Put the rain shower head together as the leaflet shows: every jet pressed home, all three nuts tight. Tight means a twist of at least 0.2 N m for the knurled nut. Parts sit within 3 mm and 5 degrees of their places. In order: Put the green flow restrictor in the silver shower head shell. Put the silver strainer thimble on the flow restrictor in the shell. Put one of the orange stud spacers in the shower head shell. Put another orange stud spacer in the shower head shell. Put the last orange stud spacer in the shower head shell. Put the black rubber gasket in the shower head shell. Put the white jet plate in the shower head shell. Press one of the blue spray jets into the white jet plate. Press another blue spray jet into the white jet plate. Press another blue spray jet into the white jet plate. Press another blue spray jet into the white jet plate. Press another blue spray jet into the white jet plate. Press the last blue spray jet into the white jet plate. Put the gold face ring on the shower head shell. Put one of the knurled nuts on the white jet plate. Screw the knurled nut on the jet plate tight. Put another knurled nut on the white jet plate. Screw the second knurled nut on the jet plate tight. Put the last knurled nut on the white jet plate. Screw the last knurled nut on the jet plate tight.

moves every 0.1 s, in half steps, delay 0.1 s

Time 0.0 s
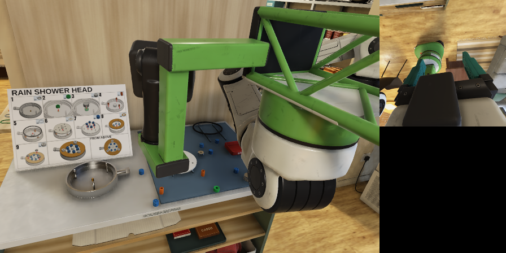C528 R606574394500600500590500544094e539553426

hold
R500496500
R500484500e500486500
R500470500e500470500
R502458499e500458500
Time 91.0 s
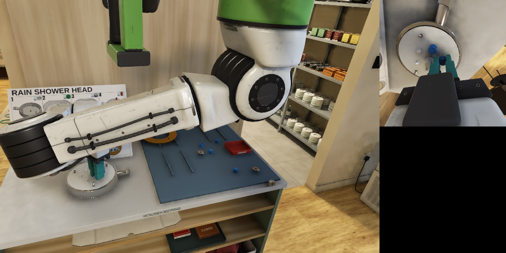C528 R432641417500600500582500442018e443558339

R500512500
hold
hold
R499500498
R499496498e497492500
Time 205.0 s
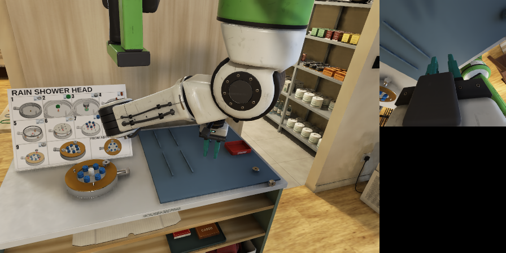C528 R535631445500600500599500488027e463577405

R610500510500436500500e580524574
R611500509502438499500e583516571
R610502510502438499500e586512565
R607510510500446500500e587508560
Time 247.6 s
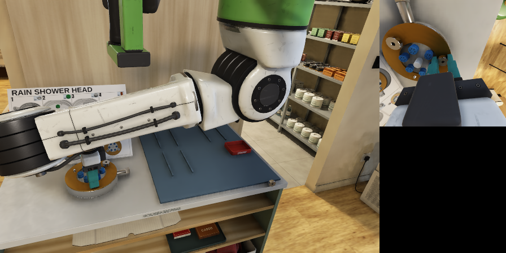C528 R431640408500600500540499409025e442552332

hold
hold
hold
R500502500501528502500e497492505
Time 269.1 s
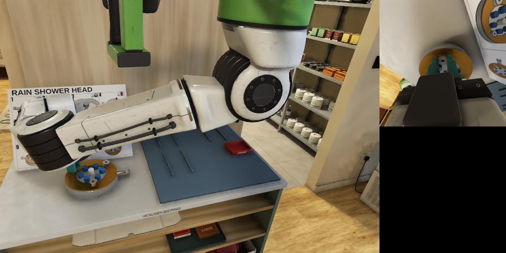C528 R409639424501600500516500599023e442562350

R497504503503612503500
R497502503501612502500
R497502503503612500500e496488501
R498502504503612500500
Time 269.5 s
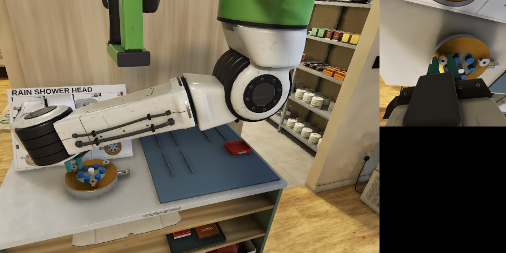C528 R409639424501600500588499548023e441559351

R498502504503612500500
R500502503503612500500e497492503
R500502503503614500500
R500502503503614500500
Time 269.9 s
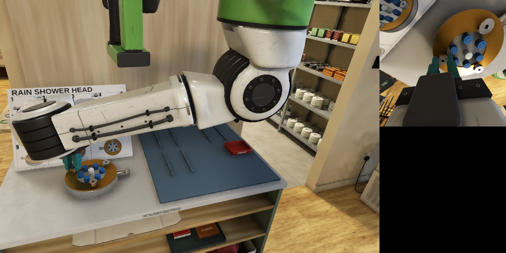C528 R409639424501600499595499469023e441557351

R500502503503612500500e499492498
R500502503503612500500
R501502502501612502500
R501502502501612502500e497492503
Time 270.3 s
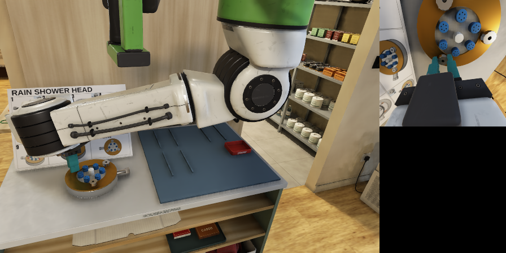C528 R409639424501600499542499409023e440556351

R501502502503612500500
R501502502503606500500
R501502502502568499500
hold
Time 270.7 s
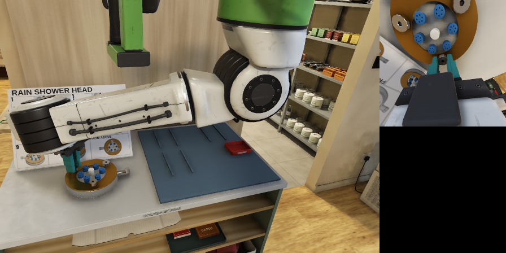C528 R409639424500600500475500403023e440555352

hold
hold
R500502500500500500514
R500502500500500500508
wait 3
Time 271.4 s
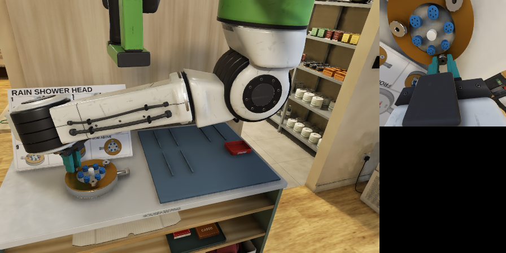C528 R409639424500600500473500404023e440555352

hold
R503496500500492500500e499492498
R501492502500478500500e499492498
R500490500500450500500e500496494
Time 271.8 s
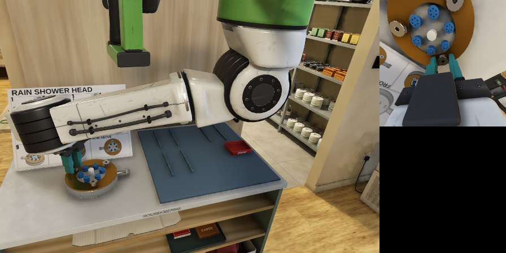C528 R409639424501600500476500403031e440555352

R500494500500416500500e500502497
R500498500500396500500
R500500500500390500500e502506499
R500500500500388500500
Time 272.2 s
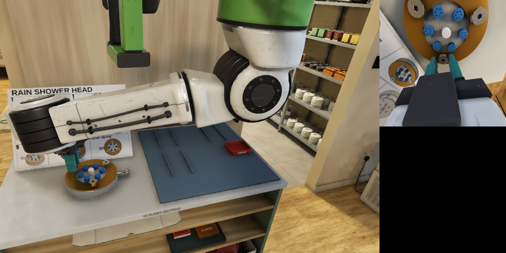C528 R409638424501600500539500408031e440555351

R500500500500388500500
R500500500499388498500e503506500
R500498500499386498500
R500498500498386501500
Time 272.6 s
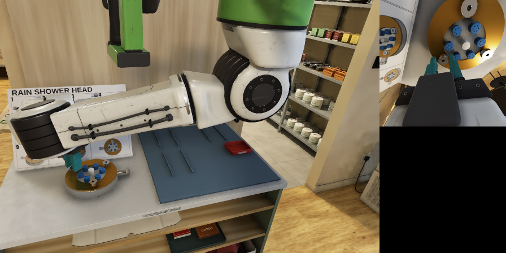C528 R409638424501600500594499466031e441557351

R502500499498388501500e502508499
R502500499500388500500
R500500500500388500500e502506499
R500500500499388498500
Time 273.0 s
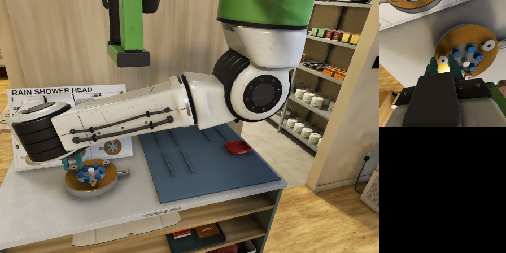C528 R409638424500600500589500546031e441559350

R500498500499388498500
R500500500500388500500e504512499
R500500500500388500500
R500500500500388500500e503508497
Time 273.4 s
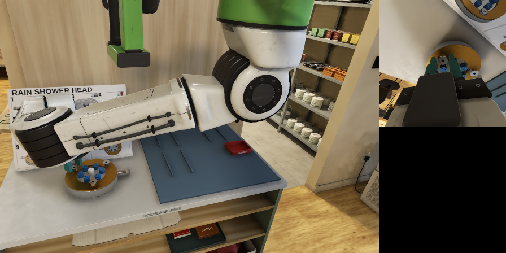C528 R409638424500600500526500597031e442562350

R502500499500388500500
R500498500500388500500
R500498500500386500500e504512502
R500500500499388498500
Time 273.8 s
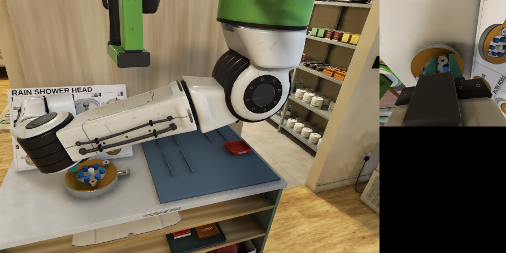C528 R409638424501600500447500585031e443564350

R500500500499388498500
R502500499500388500500e504514499
R500498500498388501500
R500500500498404501500
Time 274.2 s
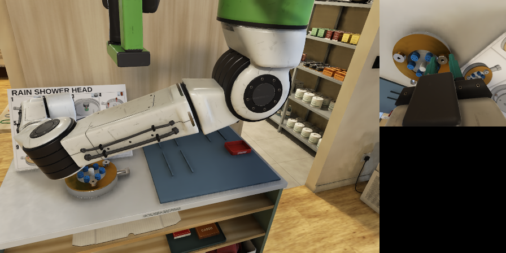C528 R409638424501600500402501518031e444567350

R501506502500432500500
R502506499500462500500
Re500498497
hold
